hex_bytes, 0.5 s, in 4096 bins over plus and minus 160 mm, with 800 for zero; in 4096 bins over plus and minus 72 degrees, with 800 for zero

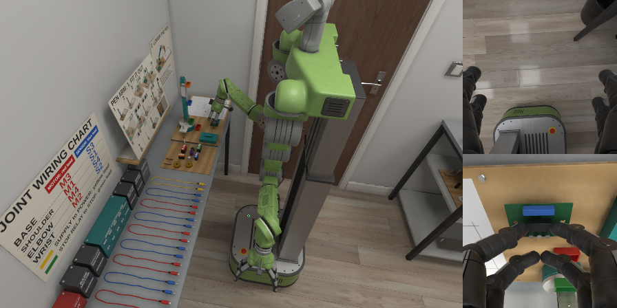R -77 1033 1322, -30 95 6, -17 0 -99, 23, tips 19 -20 147, 18 19 146, -18 8 143, -18 -8 143. L 132 1060 396, -8 94 -34, -97 0 24, 126, tips 18 74 147, 18 -74 147, -18 -74 147, -18 74 147. Base. Camera 1082, 3 71 71, 100 -4 0

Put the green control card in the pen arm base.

7FE8168577FB8017F3EF3800800800800800800800800800800800800800800800800800800000800800800800800800800800800800800800800800800
